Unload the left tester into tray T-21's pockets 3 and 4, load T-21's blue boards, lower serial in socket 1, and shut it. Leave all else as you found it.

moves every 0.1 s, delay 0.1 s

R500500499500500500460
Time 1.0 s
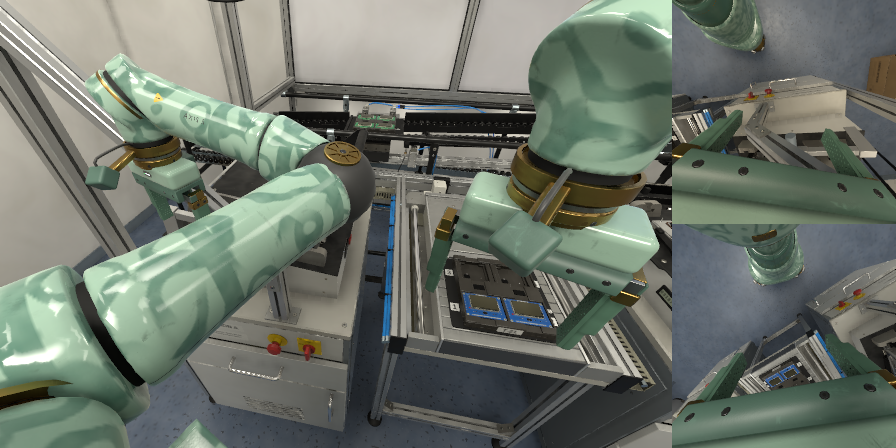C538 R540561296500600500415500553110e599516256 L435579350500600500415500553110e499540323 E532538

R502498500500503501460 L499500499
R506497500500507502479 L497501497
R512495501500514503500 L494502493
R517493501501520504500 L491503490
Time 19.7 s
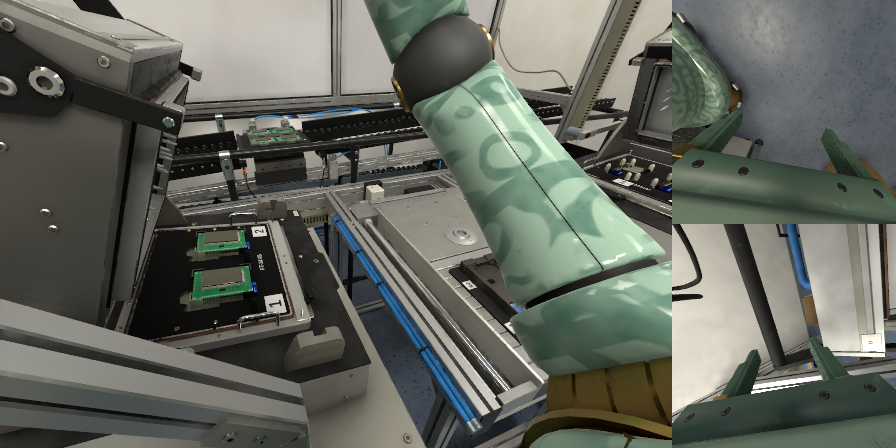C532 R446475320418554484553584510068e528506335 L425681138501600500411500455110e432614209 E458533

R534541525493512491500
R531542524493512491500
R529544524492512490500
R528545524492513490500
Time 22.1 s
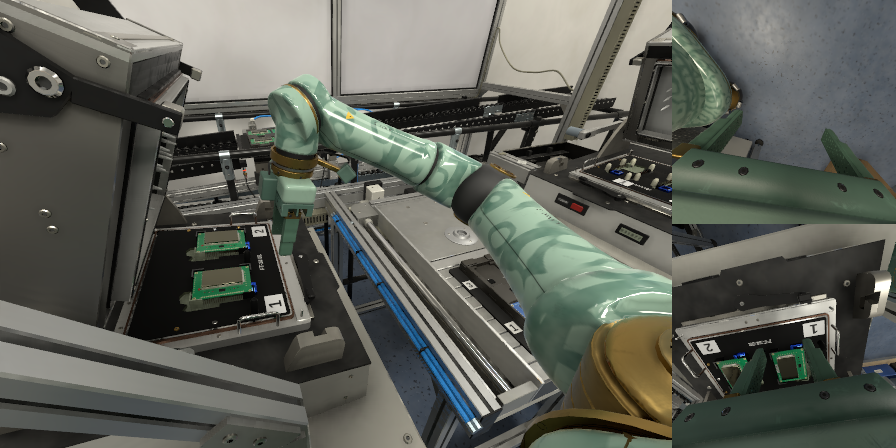C532 R472575351480598493534500406052e546548346 L425681138501600500411500455110e432614208 E458533

R454505482
R461506485
R472506490
R482505493
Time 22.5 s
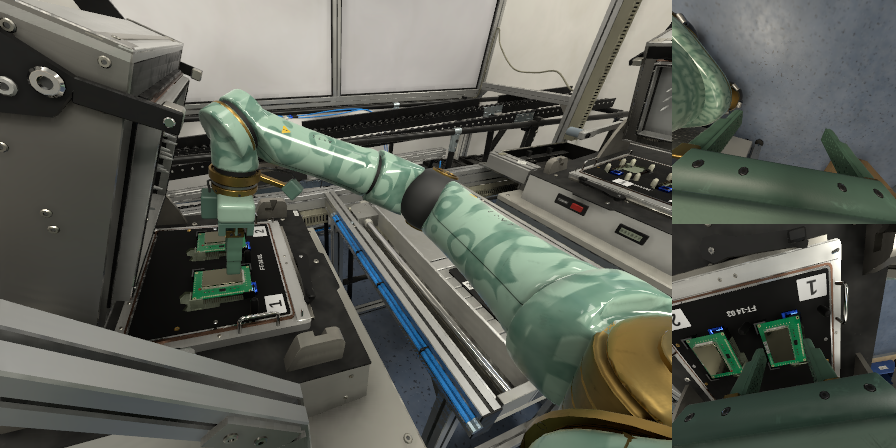C532 R454578344481598492533499406052e531549344 L425681138501600500411500455110e432614209 E458533

R490504496
R495504498
hold
R500501500
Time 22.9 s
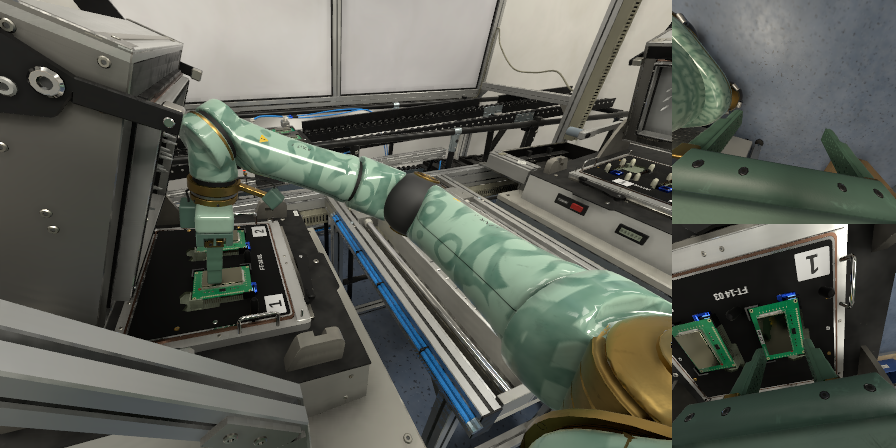C532 R450581343480598493534500406052e528550344 L425681138501600500411500455110e432614208 E458533

hold
hold
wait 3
R501499499
hold
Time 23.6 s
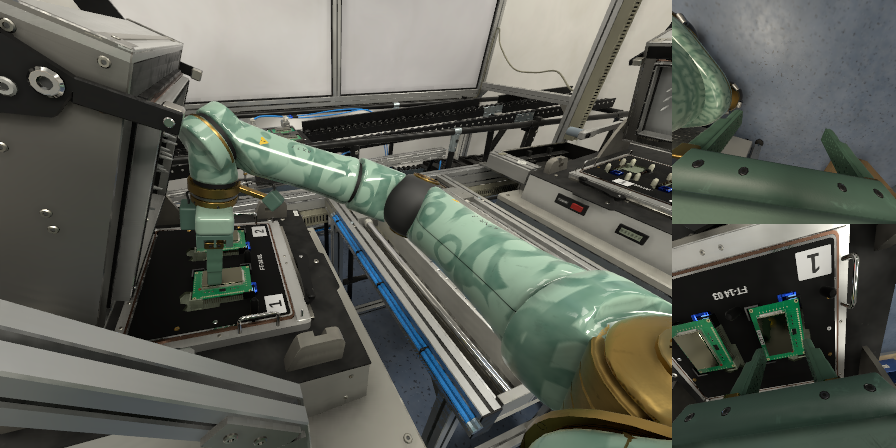C532 R450581343480598493534500406052e528550344 L425681138501600500411500455110e432614208 E458533

hold
R500500500
R502503503500501500500
R504508506
R504510507500501500500
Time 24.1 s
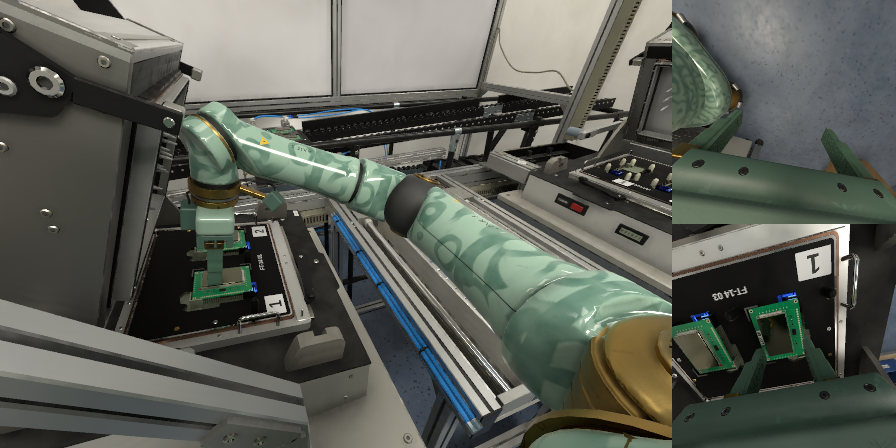C532 R450582344480598493533500406052e530551344 L425681138501600500411500455110e432614209 E458533

R502511505
R500509502
R500507500
R500504500
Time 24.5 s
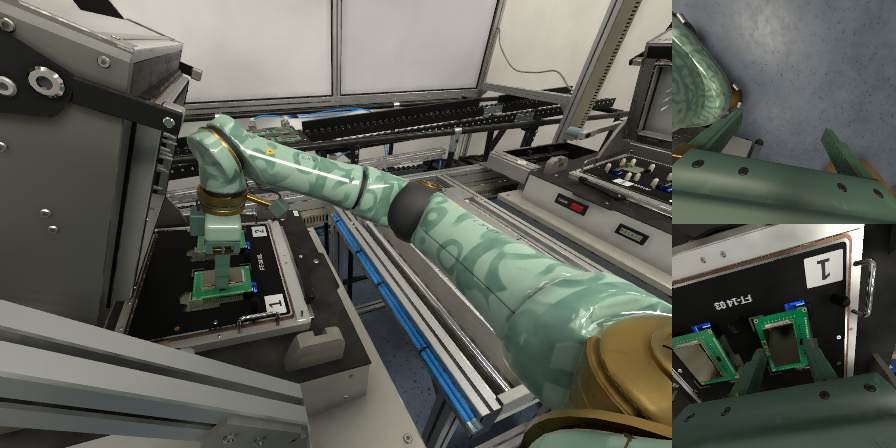C532 R451586346480598493532500405052e530553344 L425681138501600500411500455110e432614208 E458533

R500502500
R500501499
R500501499
R500500500500500500460
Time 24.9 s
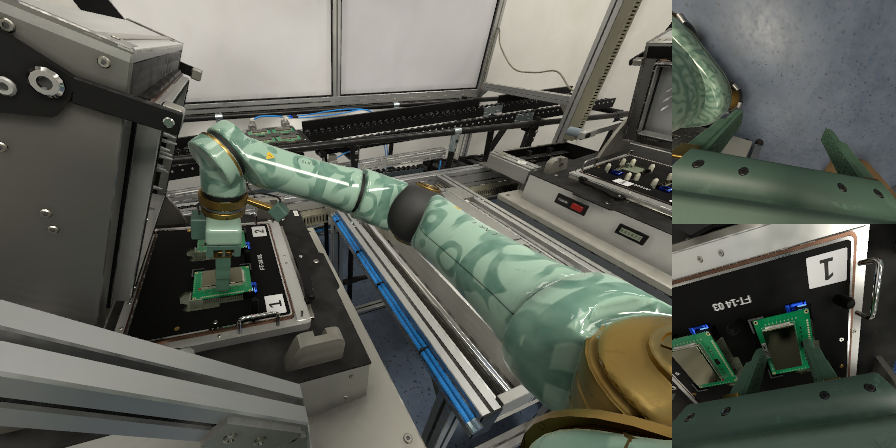C532 R451587345480598493532500405052e530554344 L425681138501600500411500455110e432614208 E458533

R500499500500500500460
R501499500500500500460
R501499499500500500490
R500499500500500500490
R500499500500500500490
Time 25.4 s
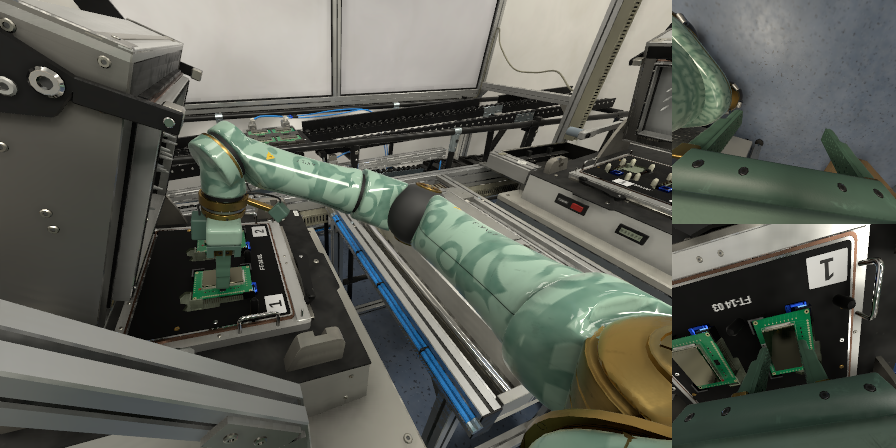C532 R451587346480598493532500405039e530554344 L425681138501600500411500455110e432614208 E458533

hold
hold
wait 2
R501497499
R502492500
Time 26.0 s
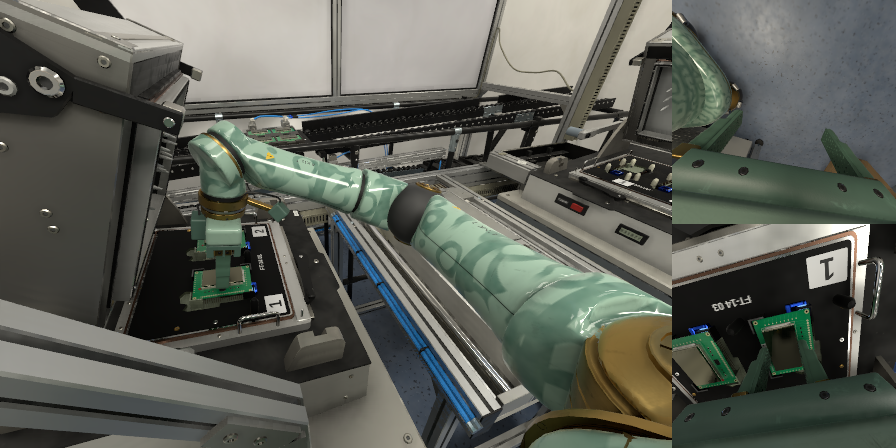C532 R451587346480598493532500405039e530553344 L425681138501600500411500455110e432614208 E458533

R503487500
R507483502
R519481506
R534482511
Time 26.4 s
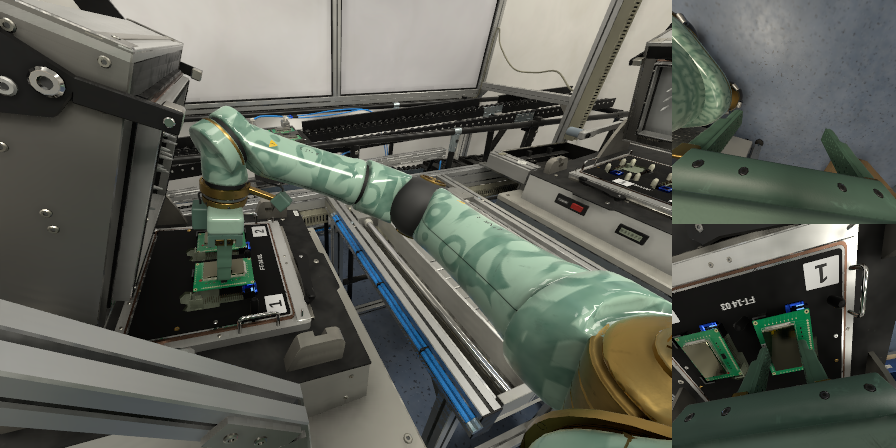C532 R453582346480598493532500405039e531551344 L425681138501600500411500455110e432614208 E458533

R545487516
R551493518
R553498518
R554499518
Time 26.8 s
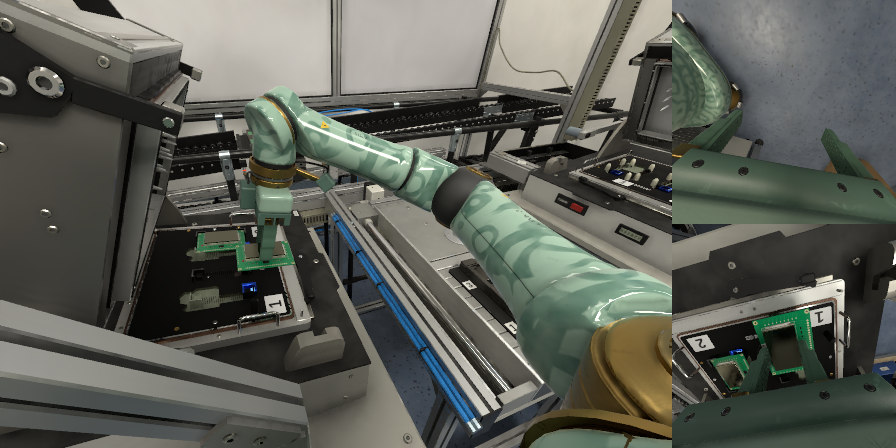C532 R475577354480598493532500405039e552548346 L425681138501600500411500455110e432614208 E458533

R555501517
R555503516500500499500
R556505514500500498500
R556507512501500498500
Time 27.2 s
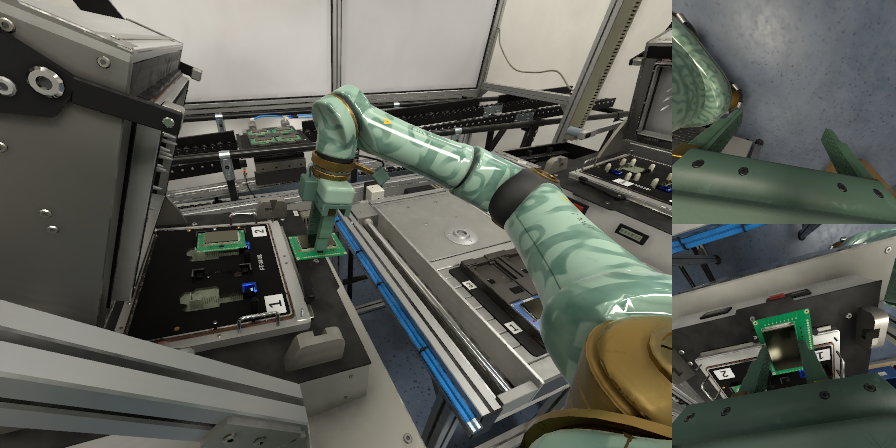C532 R498578360480598493532500405039e573547342 L425681138501600500411500455110e432614208 E458533

R556508509501500497500
R556509508501500497500
R556510507501500497500
R556511506501500497500
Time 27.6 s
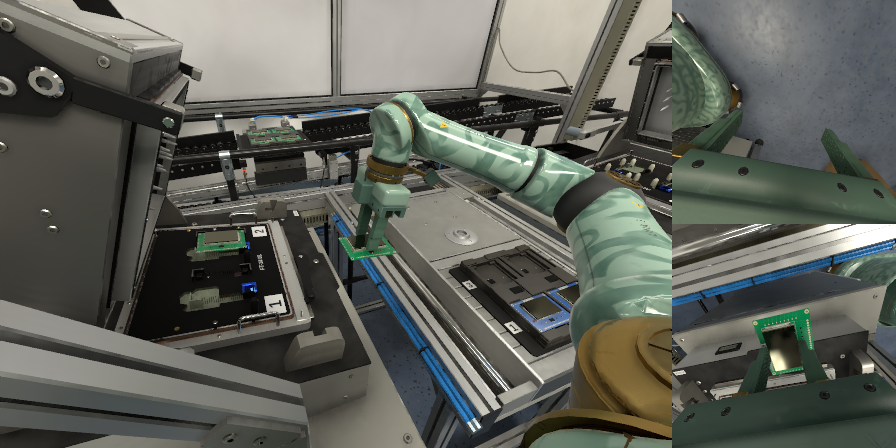C532 R521582364483598495532501405039e591545332 L425681138501600500411500455110e432614208 E458533

R556511505501500496500
R556511505
R556511506501500497500
R556512507501500497500
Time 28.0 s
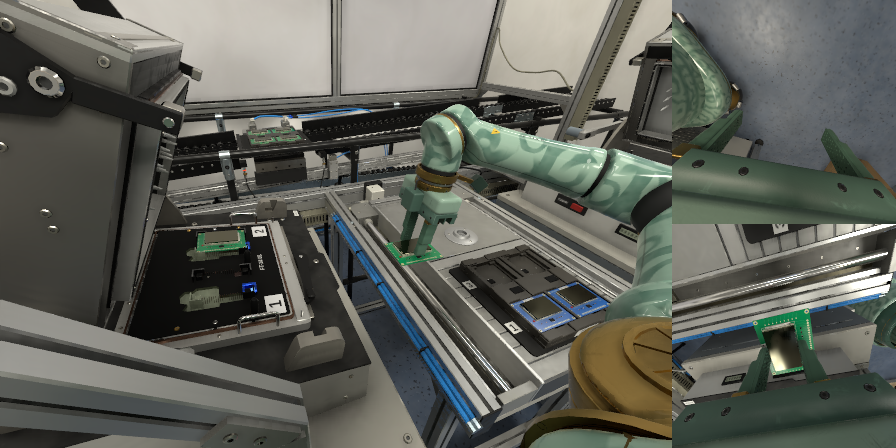C532 R545587366487599496533500405039e605539320 L425681138501600500411500455110e432614208 E458533

R555512508501500497500
R554512510
R553513511501500498500e512494482
R553514513e508499488
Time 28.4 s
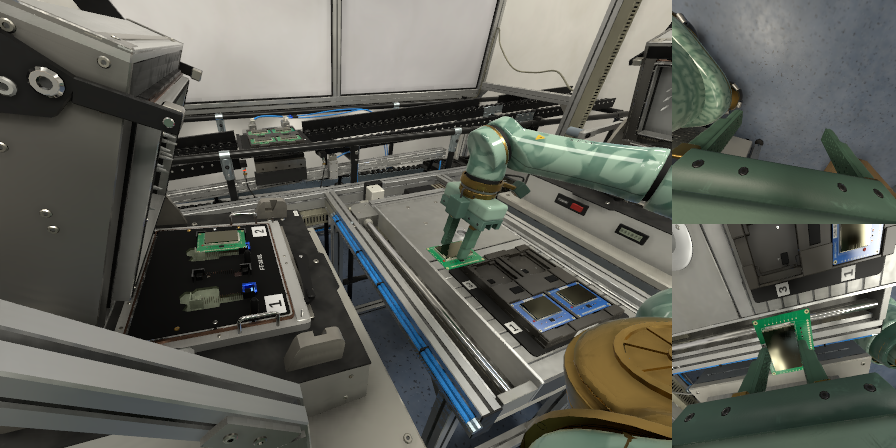C532 R568592370490599497533500406039e612535311 L425681138501600500411500455110e432614208 E458533

R552515516e505499492
R549516517
R541517515
R531518511
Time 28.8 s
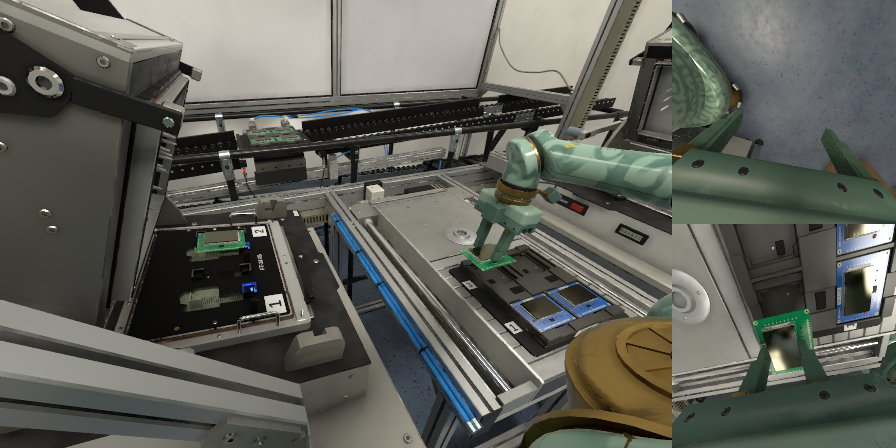C532 R587598375491600497533500406039e613534309 L425681138501600500411500455110e432614208 E458533

R516516506
R505513502
R500508501
R500505500
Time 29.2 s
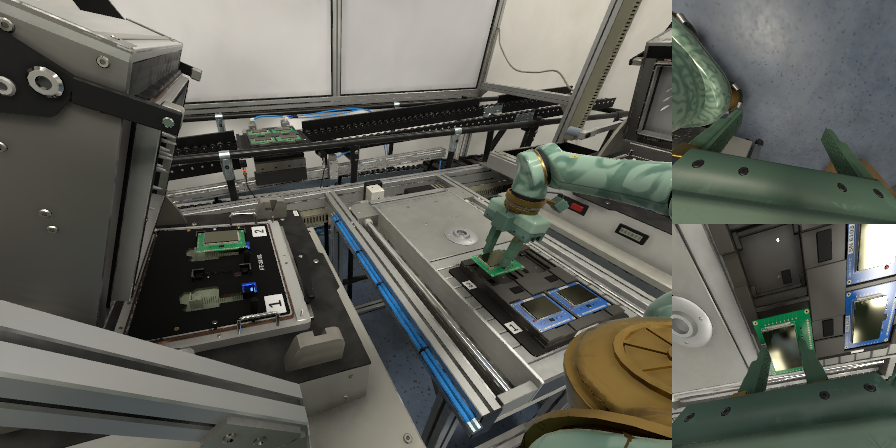C532 R593605377491600497533500406039e613535310 L425681138501600500411500455110e432614208 E458533

R500503500
hold
R499500499
hold
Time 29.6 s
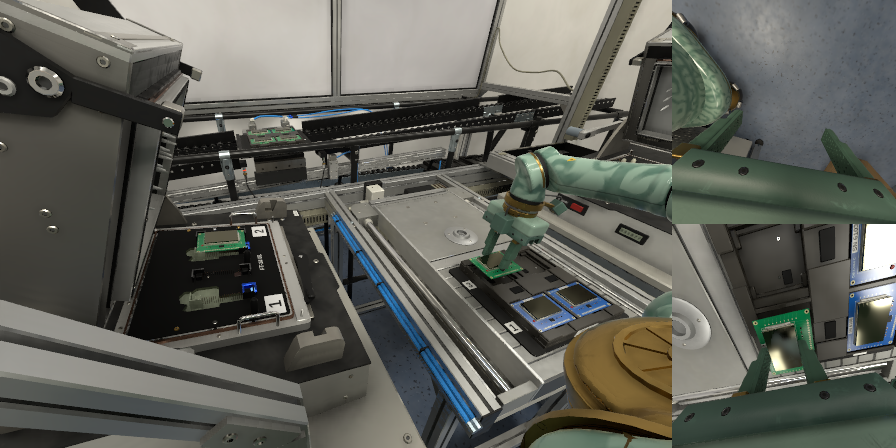C532 R593606377491600498533501406039e613536310 L425681138501600500411500455110e432614208 E458533

hold
hold
R502503499500501499500
R503507498499501499500
R503509498
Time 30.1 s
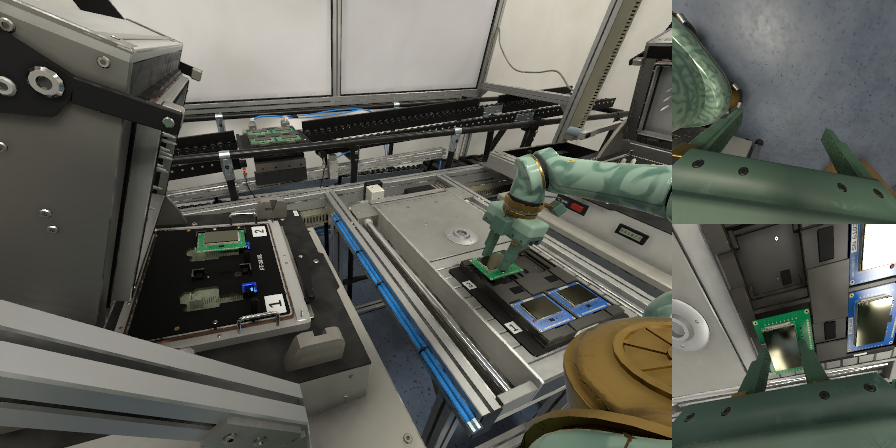C532 R593607377492600497532500405039e613536310 L425681138501600500411500455110e432614208 E458533

R501509499
R501507499
R500505499
hold
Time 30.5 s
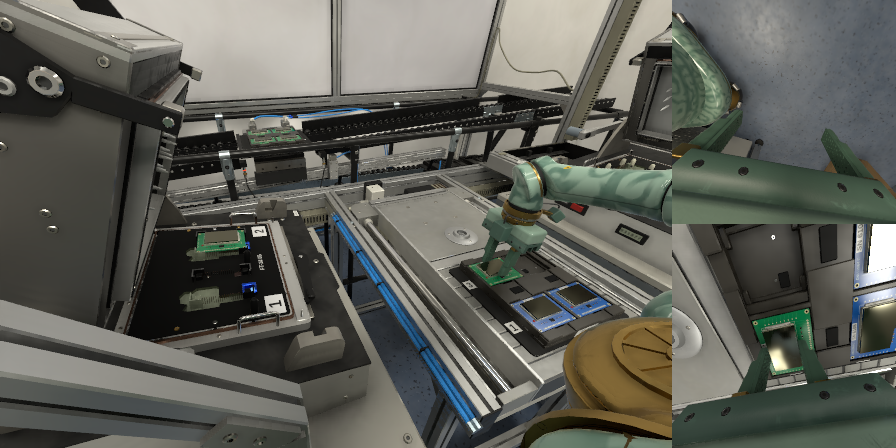C532 R594611377492600497532499405039e612536311 L425681138501600500411500455110e432614208 E458533

R500501500
hold
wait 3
R500501499500500500510
R500501499500500500504
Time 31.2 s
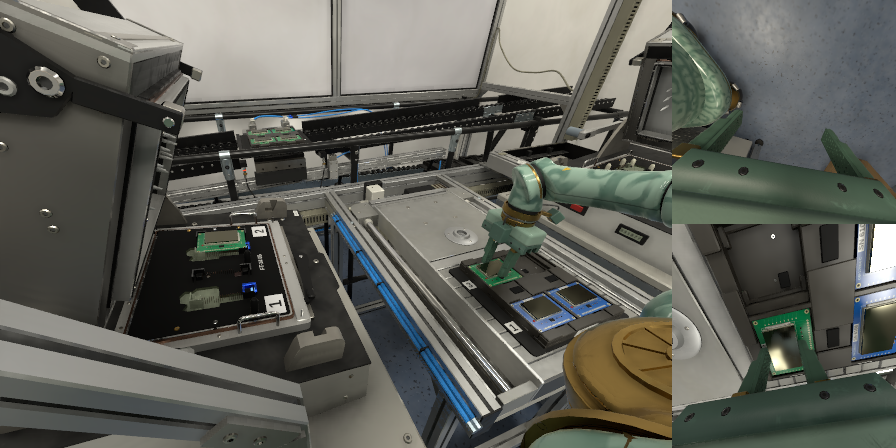C532 R594611377492600497532500405039e612536311 L425681138501600500411500455110e432614208 E458533

R500498499
R500492500
R500485500
R499478499
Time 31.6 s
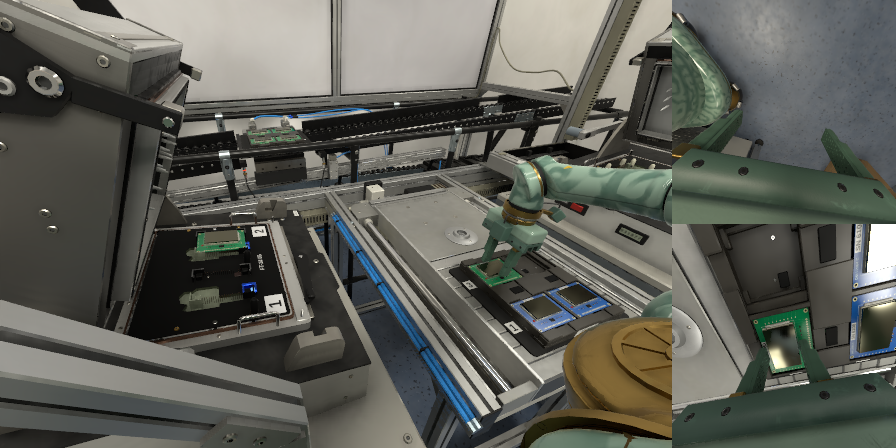C532 R594608377492600497532500405043e613535310 L425681138501600500411500455110e432614208 E458533

R491474496500500500509
R476471491e503498495
R463473487
R455478485
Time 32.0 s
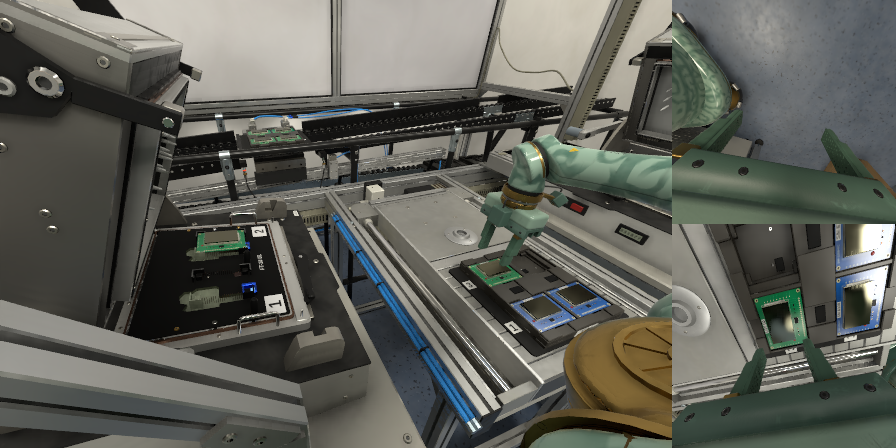C532 R585597374492600497532500405052e614534308 L425681138501600500411500455110e432614209 E458533

R450483486
R447485491499500501500
R446487497
R445488502499500502500
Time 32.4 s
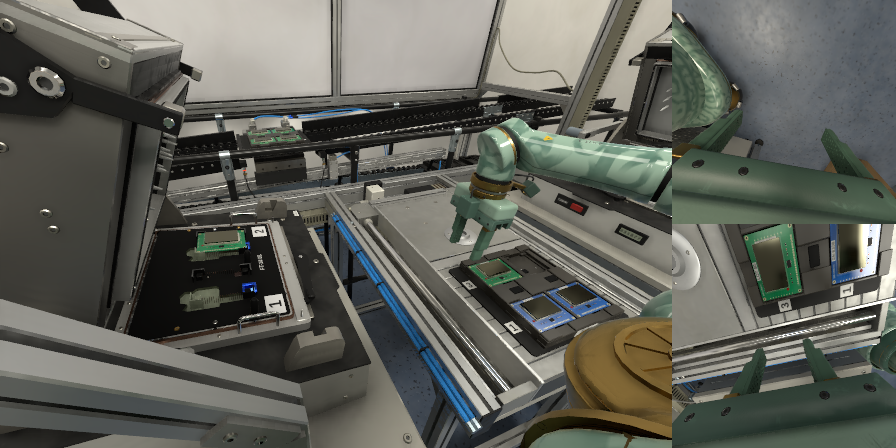C532 R563591370492600497532500405052e610536314 L425681138501600500411500455110e432614209 E458533

R446489507499500503500
R446489511499500503500
R447489513499500503500
R447490516
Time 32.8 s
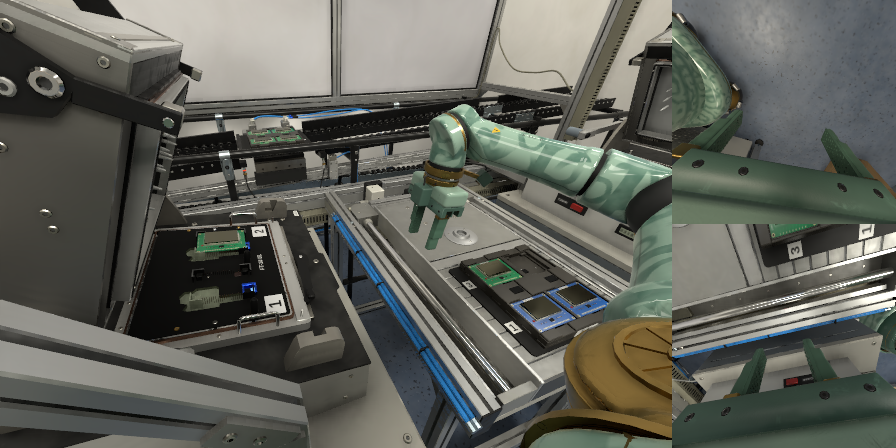C532 R540586375489599495532499405052e598543328 L425681138501600500411500455110e432614208 E458533

R447490517500499503500
R447490518500499503500e456508526
R448491517500500503500
R447490517500500503500
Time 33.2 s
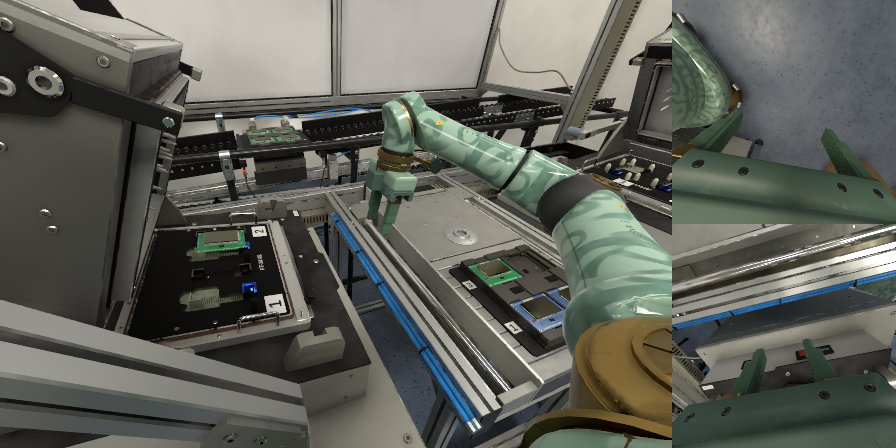C532 R518582382485599494532499405052e578547339 L425681138501600500410500455110e432614208 E458533

R447491515500500503500
R447492513500500502500
R446492509500500502500
R445493505500500502500
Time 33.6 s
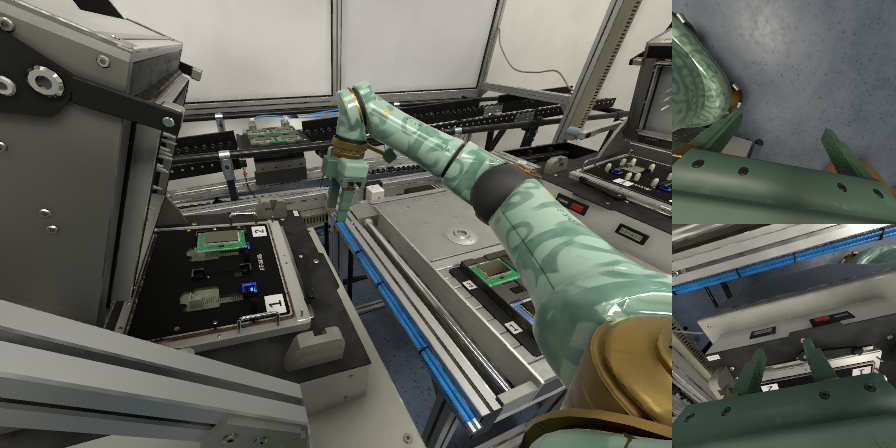C532 R495579388482598493532499405052e557546346 L425681138501600500411500455110e432614208 E458533

R445494501501500502500
R445496496
R446497490501500501500
R448499486
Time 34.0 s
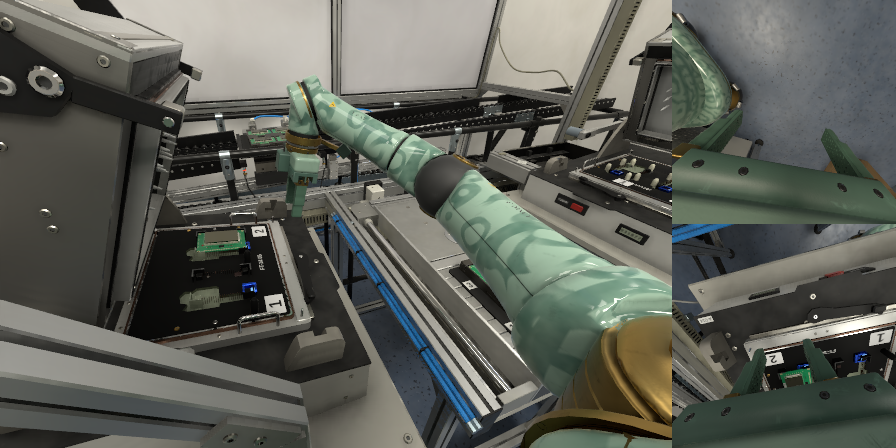C532 R472577386481598492533499405052e536543345 L425681138501600500411500455110e432614208 E458533

R448500483
R448502482
R453504483
R461506486
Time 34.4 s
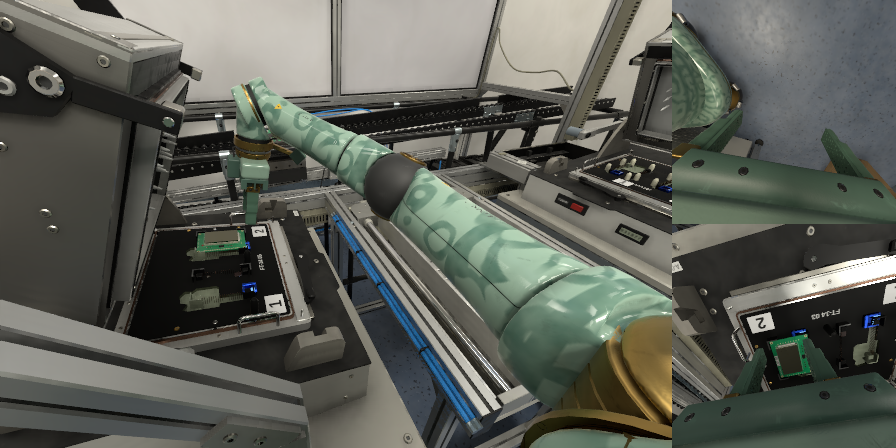C532 R453578380480598493533499405052e521542342 L425681138501600500411500455110e432614208 E458533

R472507490
R481506494
R489505497
R495503498
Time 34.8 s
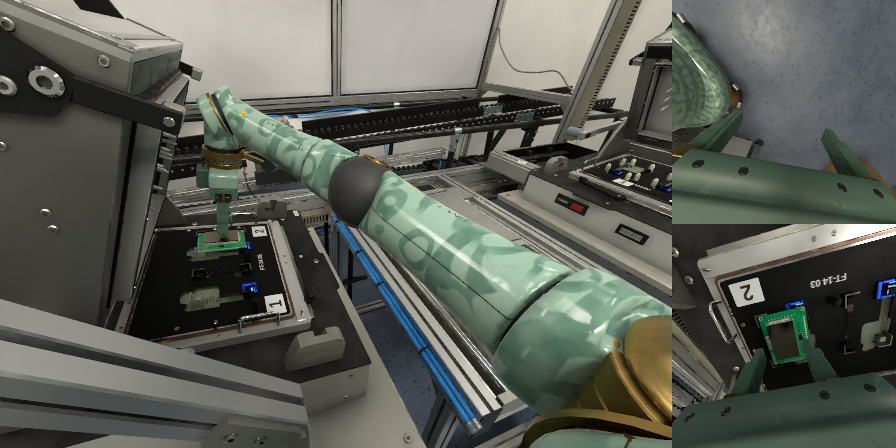C532 R442581376480598493533500405052e509541336 L425681138501600500411500455110e432614208 E458533

R499503499
R500502500
hold
hold
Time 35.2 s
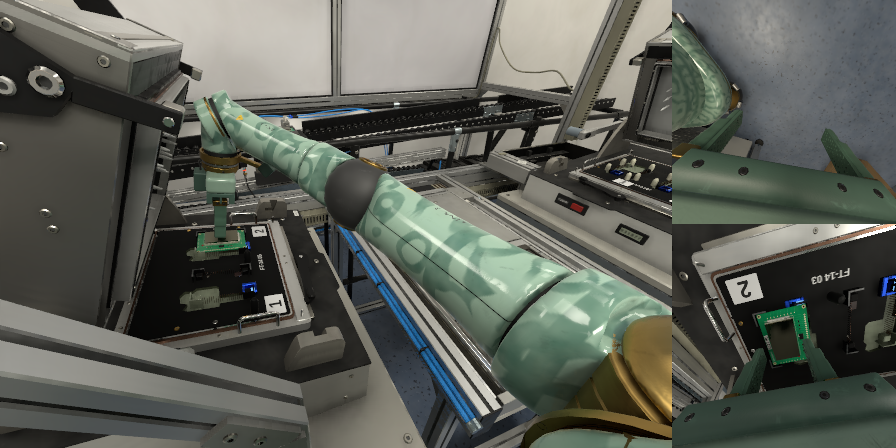C532 R441582376480598493533500405052e508541335 L425681138501600500411500455110e432614208 E458533

hold
R500506499
R500512499
R500512499499501500500
R500508499
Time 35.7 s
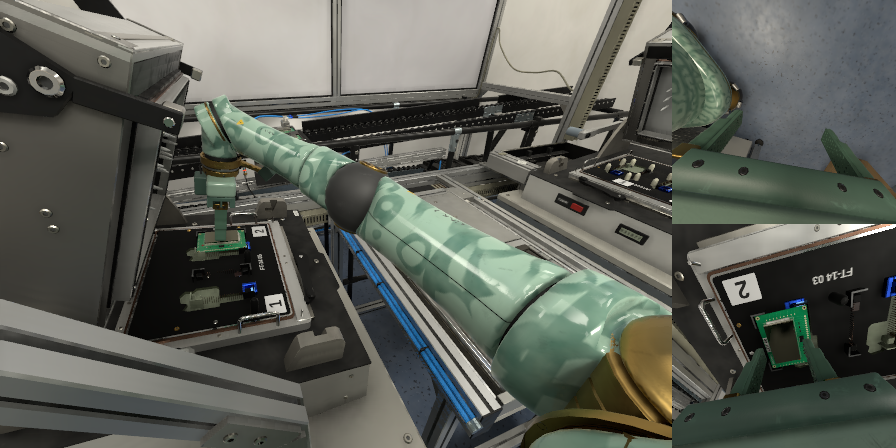C532 R441585376480598493532500405052e508544336 L425681138501600500411500455110e432614208 E458533

R500504499500500500500
R500502500
R500501500
R500501500
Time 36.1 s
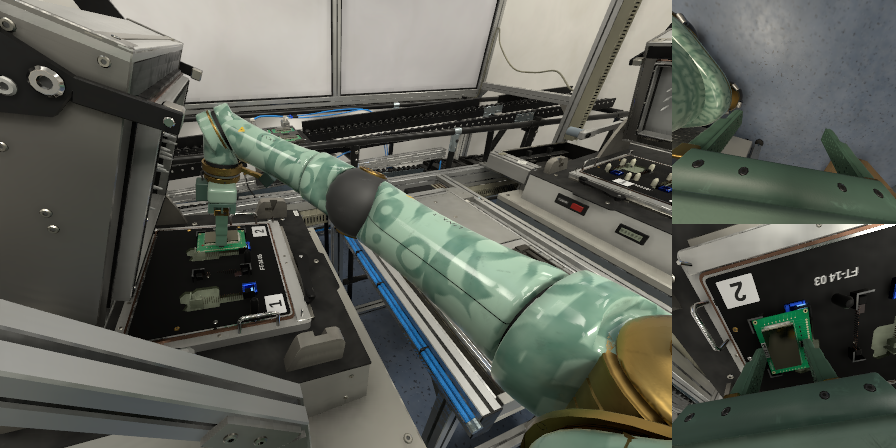C532 R441587376480598493532500405052e508544336 L425681138501600500411500455110e432614208 E458533

R500500499500500500460
R501500499500500500460
R501500500500500500460
R501500500500500500490
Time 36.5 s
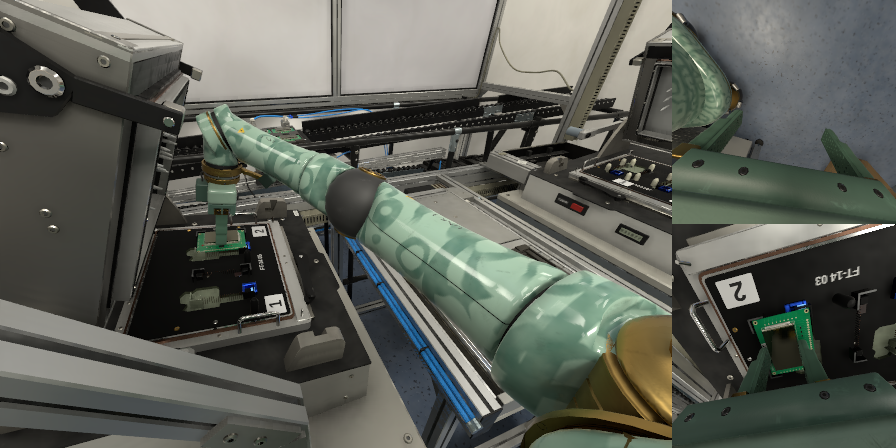C532 R441587376480598493532500405039e508545336 L425681138501600500411500455110e432614208 E458533

R500499500500500500490
R500499500500500500490
hold
hold
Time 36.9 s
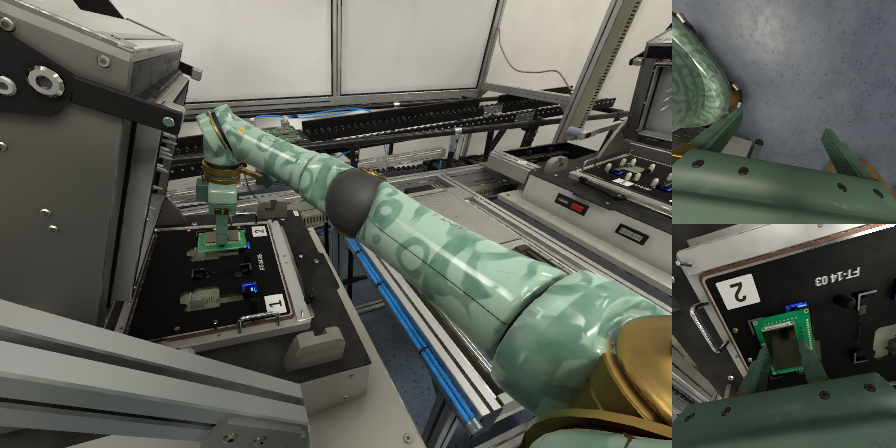C532 R441587376480598493532499405039e508544336 L425681138501600500411500455110e432614208 E458533

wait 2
R501496499
R502492499
R503487501
R507483502
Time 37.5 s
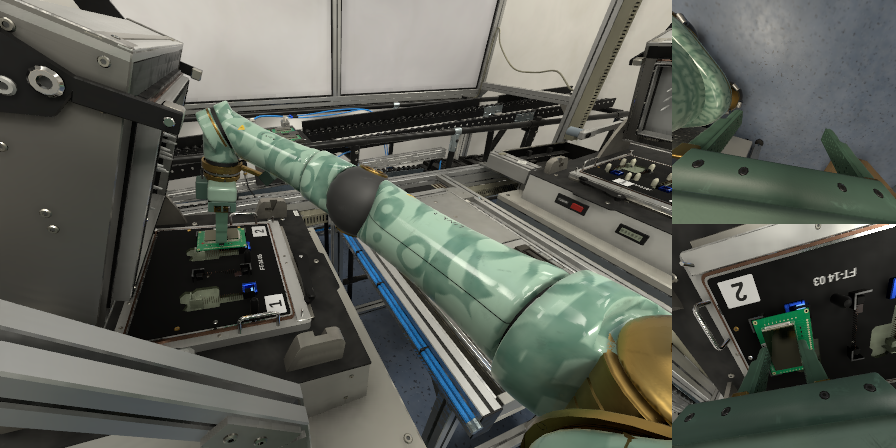C532 R441586376480598493532500405039e508544336 L425681138501600500411500455110e432614208 E458533

R520481506
R534482511
R545487516
R551493518
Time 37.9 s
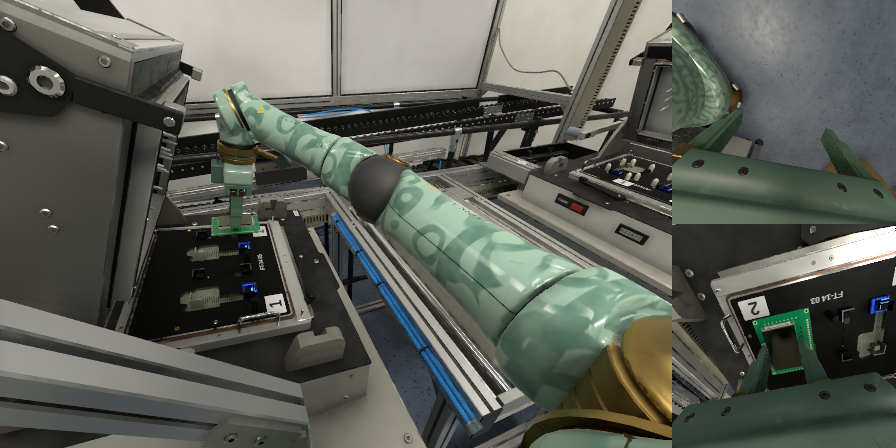C532 R453578380480598493532500405039e520541341 L425681138501600500411500455110e432614208 E458533

R554497518
R554499517
R555501515
R556502512
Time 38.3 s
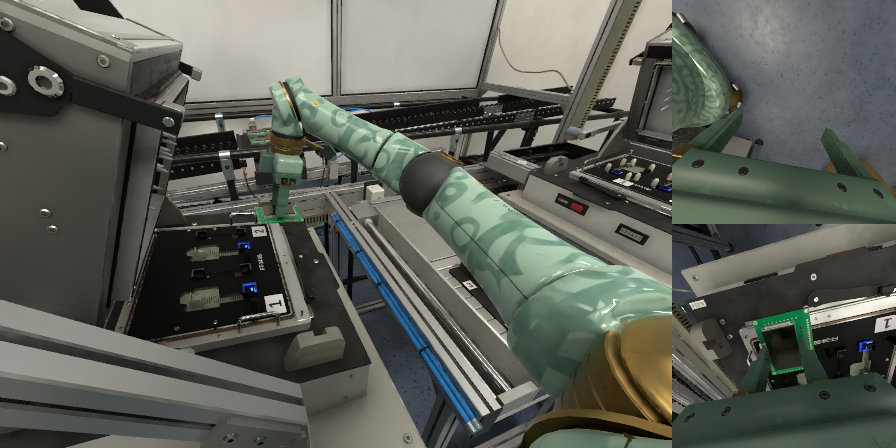C532 R473577387480598493532500405039e535542345 L425681138501600500411500455110e432614208 E458533

R556503508500500499500
R556503504500500498500
R556504500
R556505497500500498500
